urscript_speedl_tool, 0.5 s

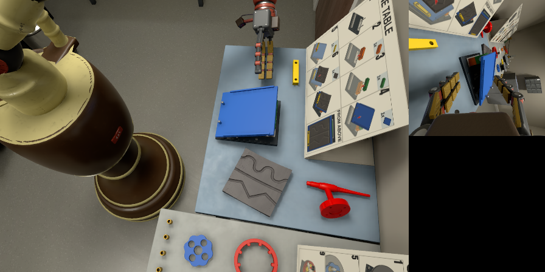R 94 710 533, -9 44 -89, -32 -86 -40, 87. Camera 793, -12 91 41, 99 13 0

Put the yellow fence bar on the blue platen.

speedl(in_tool([0.076, -0.030, -0.033, 0.70, -0.13, -0.14]), a=5)
rq_move(47)
